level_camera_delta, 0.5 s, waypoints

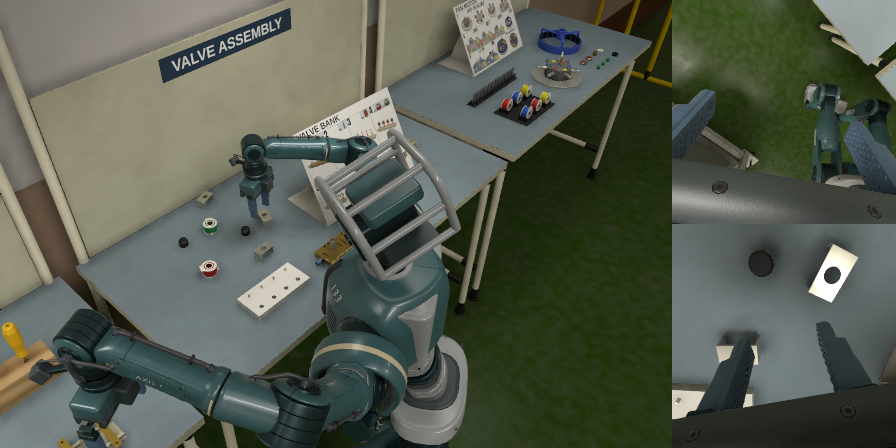R -223 1109 1336, 1 100 -1, 42 0 91, 54. L -340 851 501, 0 100 0, 20 0 98, 110. Base. Camera 2039, 0 66 75, 100 0 0

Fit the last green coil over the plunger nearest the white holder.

R501499500500500500500 L501499499500500500500 B521497523
